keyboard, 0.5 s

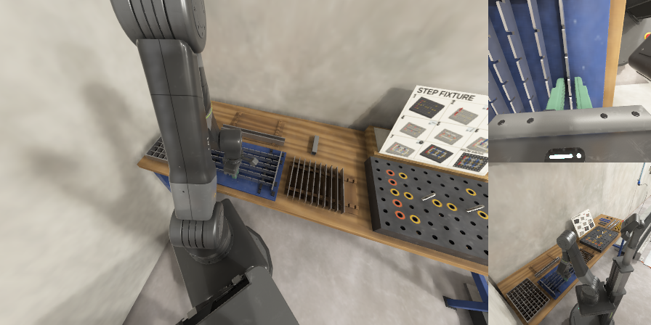R -41 638 393, 1 100 0, -32 1 -95, 15. Base. Head -32 54. Camera 659, 0 81 58, 100 0 0

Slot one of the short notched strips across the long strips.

> r13
